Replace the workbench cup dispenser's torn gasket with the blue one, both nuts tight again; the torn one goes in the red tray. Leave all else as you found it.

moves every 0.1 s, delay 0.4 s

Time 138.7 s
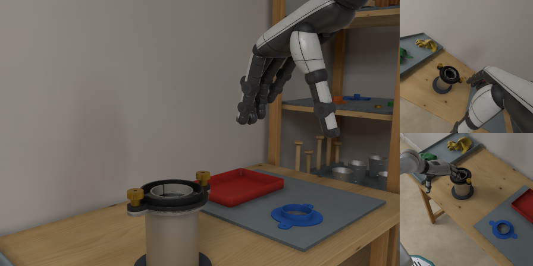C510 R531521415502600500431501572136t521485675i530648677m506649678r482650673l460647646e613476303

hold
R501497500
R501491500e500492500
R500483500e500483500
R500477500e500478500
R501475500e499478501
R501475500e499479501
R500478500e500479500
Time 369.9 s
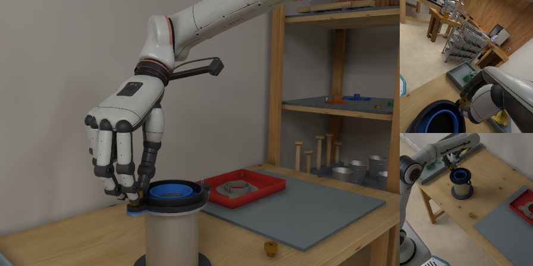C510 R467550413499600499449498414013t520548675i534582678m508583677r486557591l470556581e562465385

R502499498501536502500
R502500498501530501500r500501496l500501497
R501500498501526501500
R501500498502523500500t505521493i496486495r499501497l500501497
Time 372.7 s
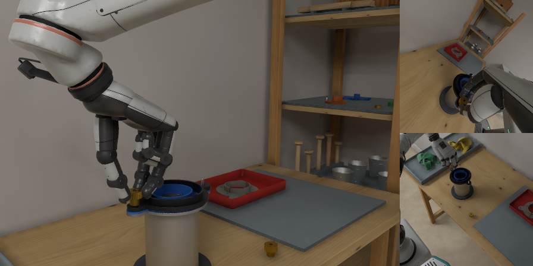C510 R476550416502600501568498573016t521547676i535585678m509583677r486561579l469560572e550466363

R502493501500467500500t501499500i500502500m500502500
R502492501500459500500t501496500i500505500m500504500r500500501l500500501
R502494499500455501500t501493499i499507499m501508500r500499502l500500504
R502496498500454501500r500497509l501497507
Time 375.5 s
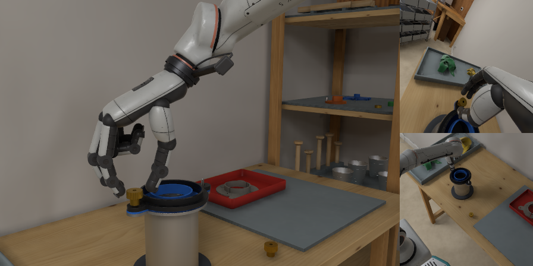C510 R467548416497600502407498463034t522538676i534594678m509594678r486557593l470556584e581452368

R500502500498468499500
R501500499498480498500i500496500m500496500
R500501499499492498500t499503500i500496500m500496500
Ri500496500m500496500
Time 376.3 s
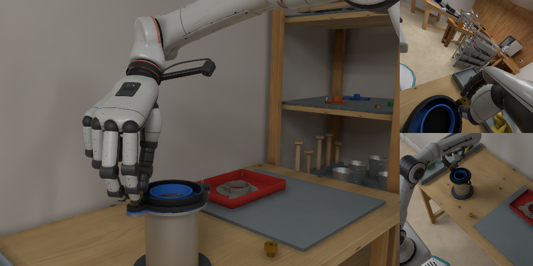C510 R467550412498600499474498404024t521543676i534588678m509588678r486557594l470556584e558469388

R502501500499508500500t501511497i498495498m499495497r500501497l500500498
R503501499499519500500t502521493i498491496m499491495r500500496l500500496
R503501499499531501500t503524492i498488495m499489494r500500496l501500496
R502501499500540501500i498488496m500489495r500500496l501501496
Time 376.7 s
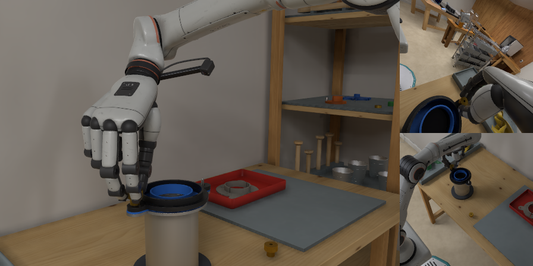C510 R467550412498600499473498404020t521544677i534585679m509585679r486557594l470556584e557469388

R502500498500545501500t505523493i498487496r500500496l501501497
R502500498500547502500r500501496l500501497
R502499498500545502500m500493498r500501496l500501497
R502498497501539502500
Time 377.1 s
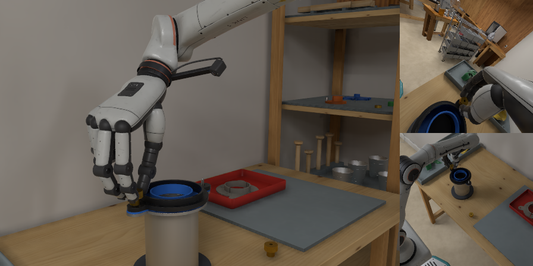C510 R467550414499600499443498418017t519546676i534585678m508584677r486557589l470556580e563464384

R501499497501534502500t504520494m500492497r500501496l500501497
R501499498501528502500
R501499498501525501500t504521493r499501497l500501497
R501499498501522500500t504521493i497489497m499492497r499502498
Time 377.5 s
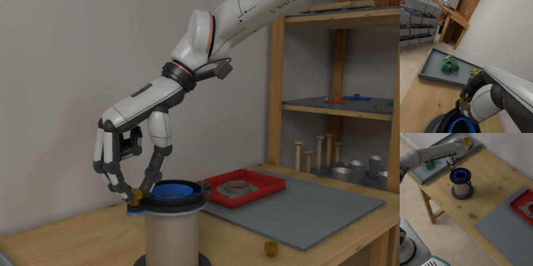C510 R467551417499600499404499471010t520550675i534582677m509580676r486558584l470558576e578454371

R500499498501520500500
R500499498501519500500
R501499498501518500500
R500500498501517500500
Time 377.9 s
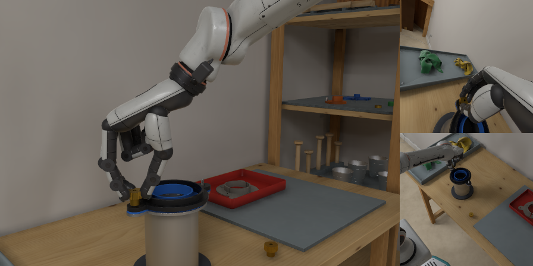C510 R468551419498600501401498512010t519550675i535582677m509580676r486559580l470559573e587450363

R500500498501517500500
R501500498500517500500
R501500498500518499500
R500500498500520499500i496485494m500489495r500501500
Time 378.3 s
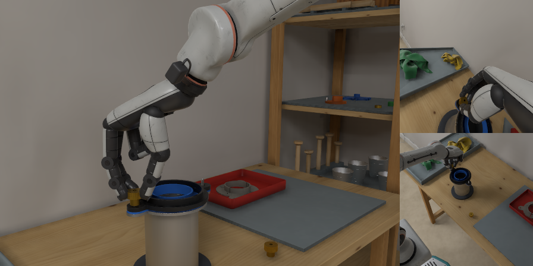C510 R469551419498600502408498538012t519549676i535583679m508581677r485560579l470559572e590449359

R500500498500523499500
R500500498501527499500
R500499499501531499500
R499499499501538499500
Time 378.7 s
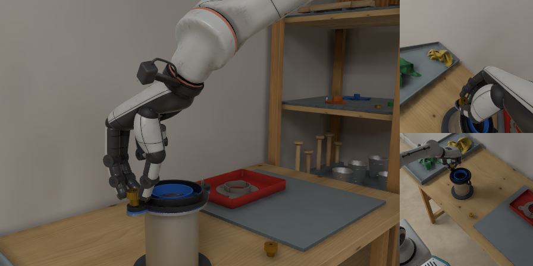C510 R470551420499600502421498561014t519548676i535584679m508582678r485560579l470559572e590449358

R499499499500543499500
R499499499500546499500
R499499500500546499500
R499499501500546499500
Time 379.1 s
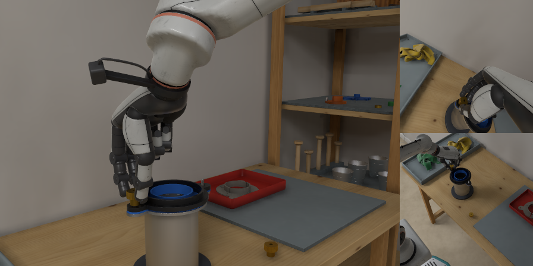C510 R472550420500600502453498588015t520547676i535585679m508582677r486561579l470559572e586450358

R499499501500547499500
R500499501500545499500
R500499501500537499500
R500499501499526499500t503517495i497490497m500493497
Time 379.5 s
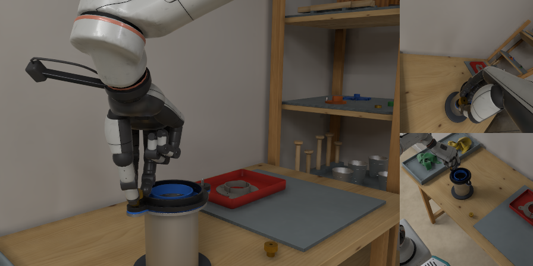C510 R475550418501600502519498598015t519547676i535585679m508582677r486561579l470559572e568455359

R501499501499514499500t501504499i499498499m500498499
R501497501499502500500t500499500i500501500m500501500
R501495501500488500500t500499500i500501500m500501500
R501493501500475500500t500498500i500502500m500502500
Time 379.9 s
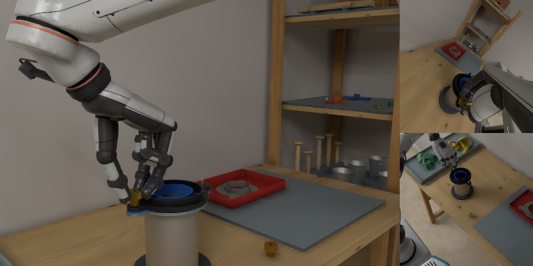C510 R476550416502600502570497571015t519547676i535585679m508582678r486561579l470559572e549467364

R502492501500463500500t500498500i500502500m500502500
R502493500500457501500t501494499i500507499m501508499r500499502l500499502
R503496499500454501500t502493500i499507500m501510500r501495505l501496504
R503498498500454501500t502495500i499505500m501507500r500499507l501498507
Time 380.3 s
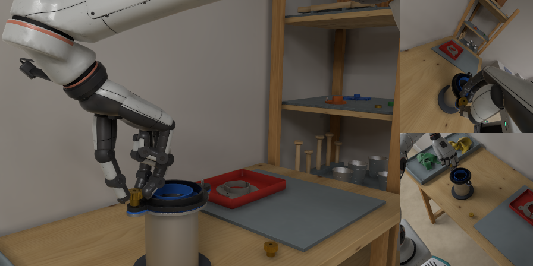C510 R475550416503600501567497575020t519544677i535587679m507584678r486561579l470559572e547468365

R503498499500455501500t501500500r500499505l500499505
R502498499500455502500l500499503
R503498500500458502500r500500503l500500502
R503498500500463502500r500500503l500500502
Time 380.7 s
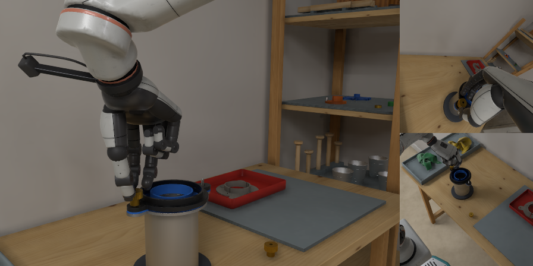C510 R474548419503600502508498600035t520537676i534594678m508593678r486558583l470556575e565457360

R503498500499468502500r500500503l500500502
R502498501499473502500r500500503l501500502
R502498502500477502500r500500503l501500503
R502499502500480501500
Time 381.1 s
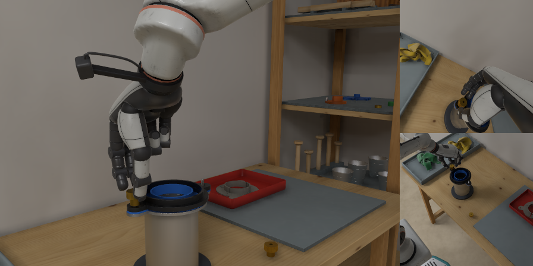C510 R471548420502600503446498584035t521538676i534594678m509594678r486558588l469556580e584450358

R502499501499482501500r500499502
R502498501499483501500
R502498501499483501500
R501499501499482501500
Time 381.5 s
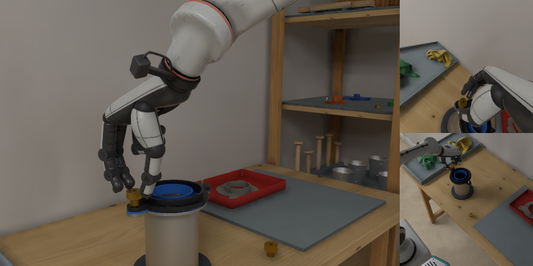C510 R469548419500600503418498557035t521538676i534594678m509594678r486558592l470556584e590449357

R501500500499481501500
R501499500499481500500
R501499500498480500500
R500499500498477501500
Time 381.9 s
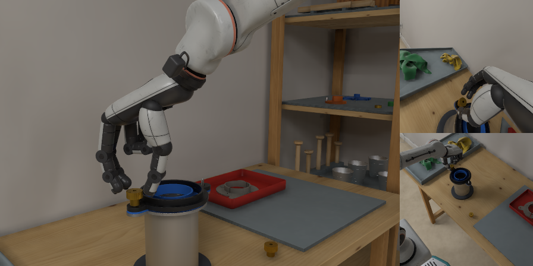C510 R468548419499600503406498533035t521538676i534594678m509594678r486557594l470556584e591449358

R500499501498473501500
R501499501499469500500
R501500501499466500500
R501502500498461500500
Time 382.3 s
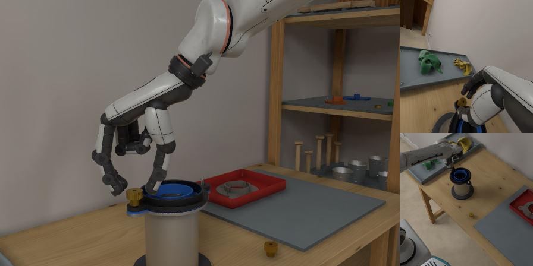C510 R467548418498600502400498504035t521538676i534594678m509594678r486557594l470556584e588450361

R501503500498457500500
R500504500498455499500
R500504500498454499500t500502500i500495499m500497500
R500504500498462498500t500504500i500493499m500495500
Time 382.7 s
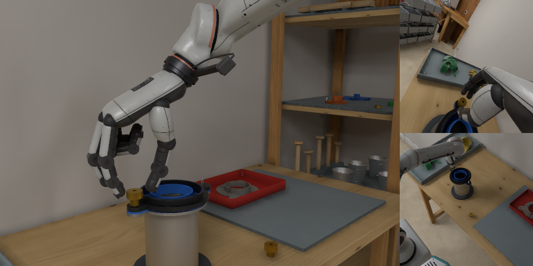C510 R466548416497600502410498456035t521538676i534594678m509594678r486557594l470556584e580453370

R501502500498473498500i500494500
R501500499498486498500t500503500i500496500m500495500
R501501499t500503500i500496500m500495500
Ri500495500m500495500
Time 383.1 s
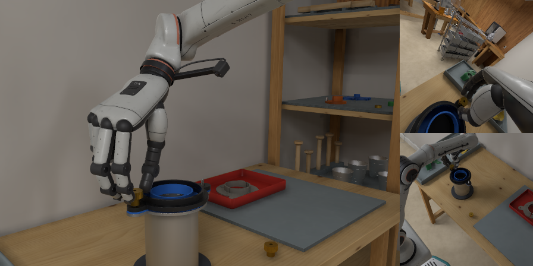C510 R467550413496600500456498410032t521539676i534592678m509592678r486557594l470556584e565462383

Rt500503500i500495500m500495500
Rt500504500i499494500m500495500
Rt500505500i499494499m501494499
R502502500500502500500t500505500i499498499m501494499
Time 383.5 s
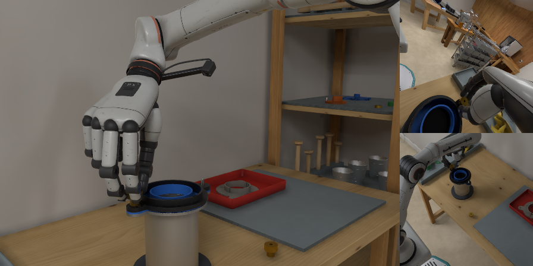C510 R467550412497600498473498404022t521543676i534586678m509586678r486557594l470556584e558469388

R502502500500512500500t501506499i499495499m500496499
R502502499499523500500t501513496i498491497m499494497r500501496l500500497
R503502499499534500500t502519494i497487496m499491495r500500496l501500496
R503502499500542500500t502516496i498490497m500493497r500500496l501501496
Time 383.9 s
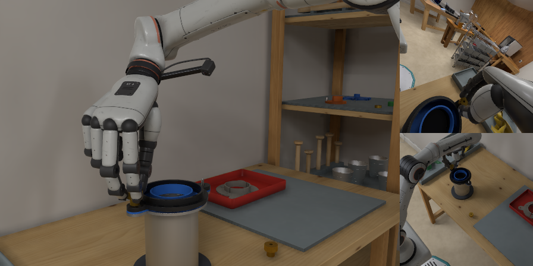C510 R467550412498600498473497404017t521544677i535582679m509582678r486557594l470556584e557469388

R503501498500546501500t503513497r500500496l501501496
R503501498501546501500r500500496
R503500498501543501500i497492497m500495498r500501496l500501497
R503500498501537502500t503511497r500501496l500501497
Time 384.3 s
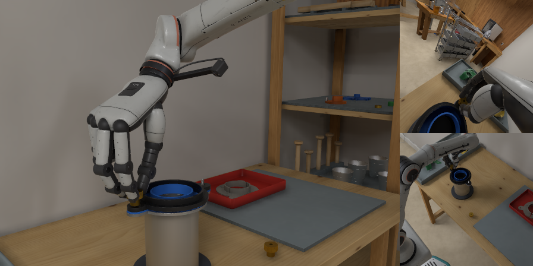C510 R466550414498600498438498422010t519548676i534580678m508579677r486557590l470556581e565463383

R502500497501532502500t503512497i497491497r499501496l500501497
R502500497501527501500r499501496l500501497
R502500498501524500500l500501497
R502501498500522500500r500502498l500501498
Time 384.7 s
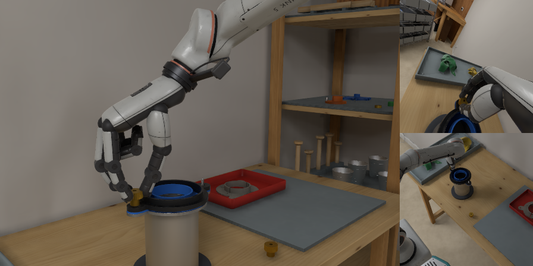C510 R466551417499600500403499475010t519548676i535580678m508578677r486558585l470557577e579453370

R501501498500520501500i498490497l500501499
R501501498501518500500r500502499
R501501498501517500500
R501501498500517500500
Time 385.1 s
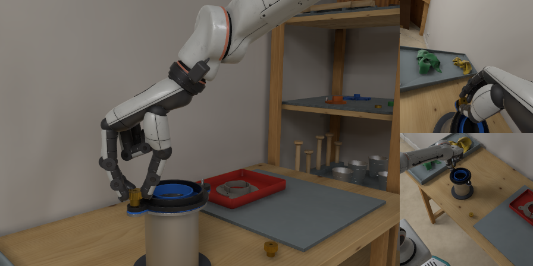C510 R467550419498600501401498515012t519547676i535582679m508579677r486559580l469559573e587450362

R501501497500517499500
R501501497500518499500
R501501498500519499500
R501501498500521500500
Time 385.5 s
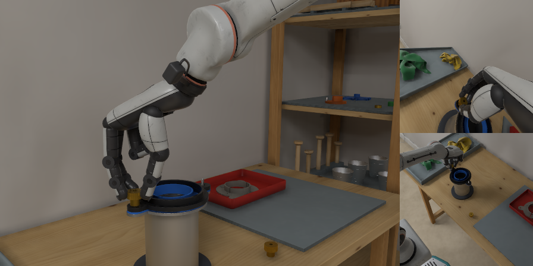C510 R469550420498600502409497541014t519546677i536583679m508580678r486561580l469559572e590449359

R500502498500525499500
R500501498501529499500
R500501498501534499500
R500501498500540499500
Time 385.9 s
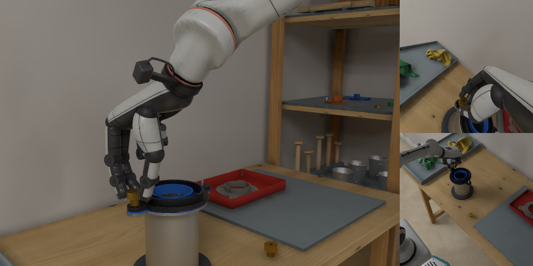C510 R470550420499600502423498563015t519546677i536583680m508581678r486561580l469559572e590449358

R499501499500544499500
R499501499500546499500
R499501499500546499500
R499501499500547498500
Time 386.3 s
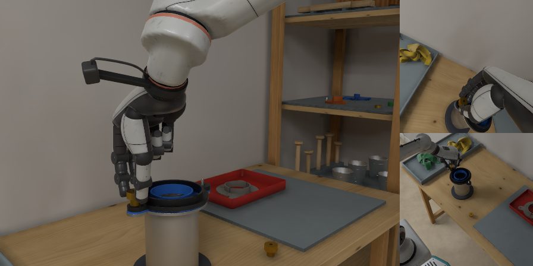C510 R472550420499600502459498591015t519546677i536583680m508581678r486561580l469559572e584450358

R499501500500546498500
R499501500499542499500
R500501501499534499500t505514496
R500501501499521499500t502507498i498495498m500496498
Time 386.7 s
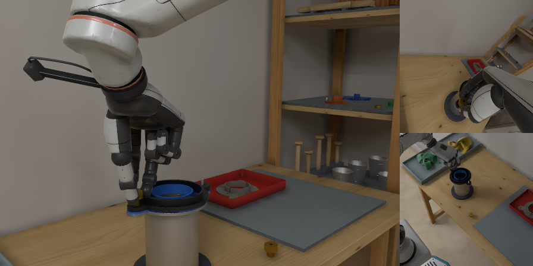C510 R475550418501600502526498597016t518545677i536583680m508581678r486561580l469559572e566456360

R500500501500509500500t500501500i500501500m500501500
R500498501500496500500t500499500
R500495500500483500500t501498500i500502500m500501500
R501494500500470500500t501498500i500502500m500501500
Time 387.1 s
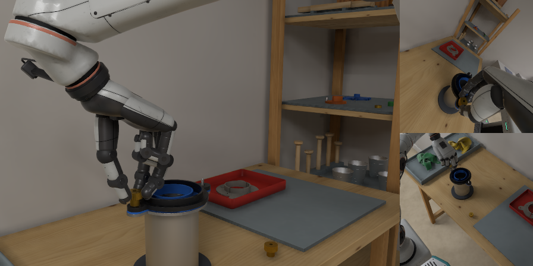C510 R476550416503600501573497568016t519545677i536583680m508581678r486561580l469559572e548468364

R502493500500460500500t500497500i500503500m500502499
R502494499500456501500t501493500i499510499m500509499r500500504l500499502
R502496498500454501500t502493500i498509499m501511499r500499506l501497507
R502498499500454501500t502497500i498506499m501507500r500497510l500498505
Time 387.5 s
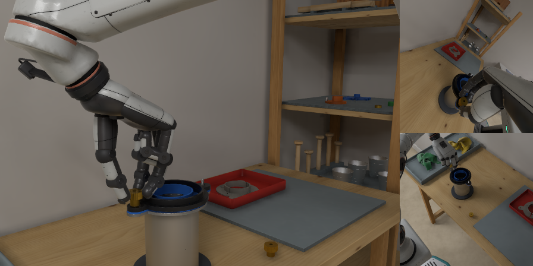C510 R475550417503600501563497578021t518543677i536585680m508584679r486561580l469559572e548467364

R503499499500454502500t502502499i499501499r500498506l501497505
R503498499500456502500l501498504
R503497500500461502500t501502500i500499500r500500503l501498504
R503498501499466502500l501500503
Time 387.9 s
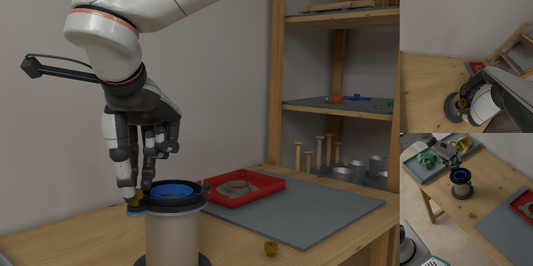C510 R473549419503600502501498600037t520536677i535595679m509594678r486560585l469557577e567456359

R503499501499470502500r500500503
R502498501500475502500r500499502l500501502
R502497501500479501500
R502499501499481501500
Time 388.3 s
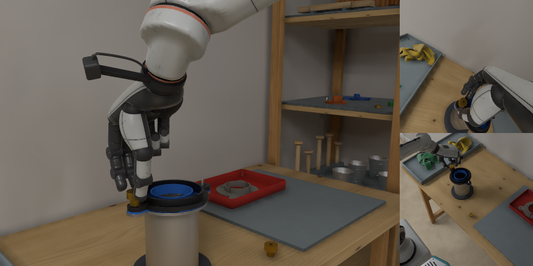C510 R471549420501600503442498581035t521538676i534594678m509595678r486558591l470554582e585450358

R501499502499482501500
R501499502499483501500
R501499501499483501500
R502499501499482501500
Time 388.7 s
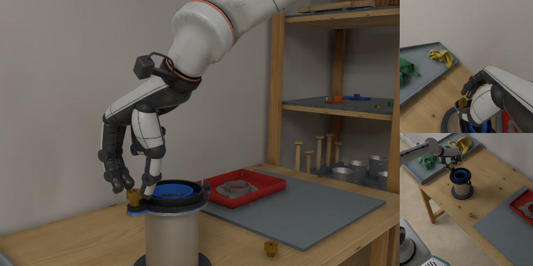C510 R469548419500600503416498555035t521539677i534594678m509595678r486557594l470555584e591449357

R502499501499481500500
R501499500498480500500
R501499499498478500500
R501499500499476501500
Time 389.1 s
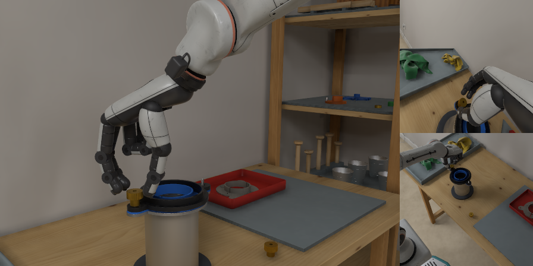C510 R468548419498600503405497531035t521539677i534594678m509595678r486557594l470555585e591449359

R501500500499472501500
R500500500498468500500
R500500501498463500500
R500502501498458500500
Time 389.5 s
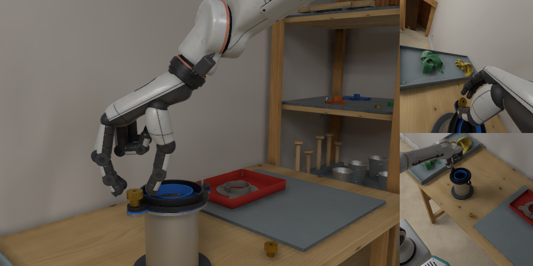C510 R467548418498600503400498500035t521539677i534594678m509595678r486557594l470555585e588450362

R500504500498456499500
R500505500498453498500
R500504500498458498500t500505500i500494500m500495500
R501503500497466498500
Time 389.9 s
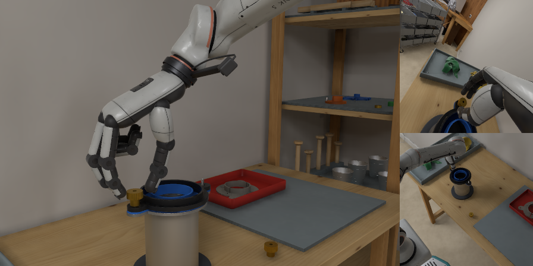C510 R466549415496600502413498451034t521539677i534594678m509595678r486557594l470555585e579453371

R501501500498478498500t499505500i500494500m500495500
R501502499498490499500t500504500i500494500m500495500
Rt500504500i500494500m500495500
Rt500505500i499499500m500495500
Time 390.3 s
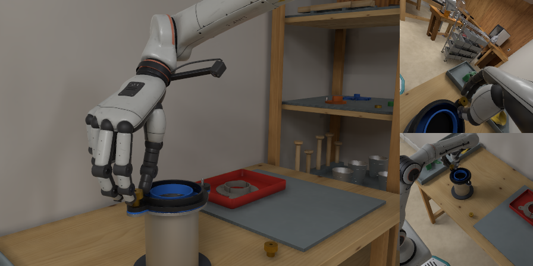C510 R467550413496600500460499408029t522541677i534591678m509592678r486557594l470555585e563464384

Rt500500499i499500499m500494500
R501503499499500499500m500494499
Rm500493499
Rt500506499i499496499m500497498l501500499
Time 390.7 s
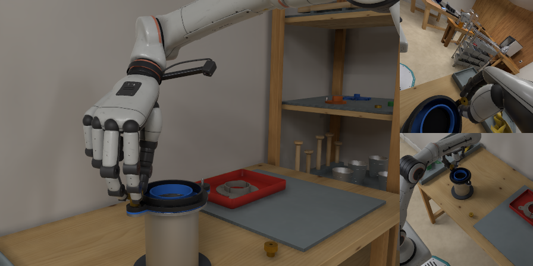C510 R468550412497600499473498404020t522545677i535585679m509586678r486557594l469555585e558469387

R503502500499506499500t501511498i499494499m500497498r500500496l501501496
R503502500499517500500t501513497i499493498m500497497
R504502499499528500500t501510498m500497499r500500496l501501496
R504502498499538500500r500500496l501501497
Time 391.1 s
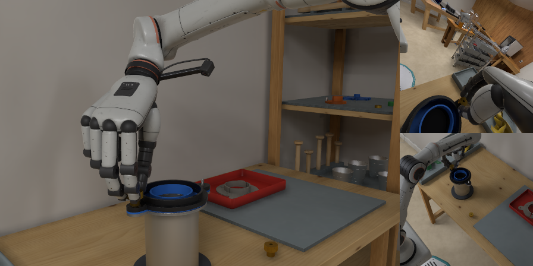C510 R467550412498600499474498404020t521543676i534587678m509581678r486557594l469555585e557469388

R503502498499544501500r500500496l501501497
R503502497500547501500r500501496l500501497
R503502497500545501500r500501496l500501497
R503502497500541501500r499501496l500501497
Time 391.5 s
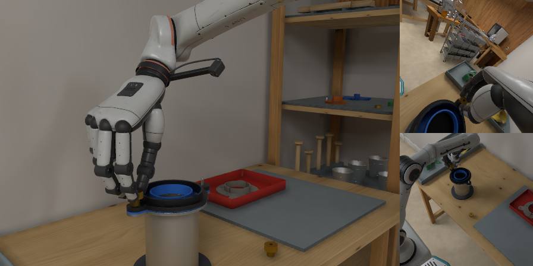C510 R466550414498600499446498416013t520549675i534584677m508581677r486557589l470557580e563464385

R503502497500536501500i499496499r499501496l500501497
R502501497501530501500i499495499l500501497
R502501497501526501500m500497499r500502498l500501498
R501501498501523500500
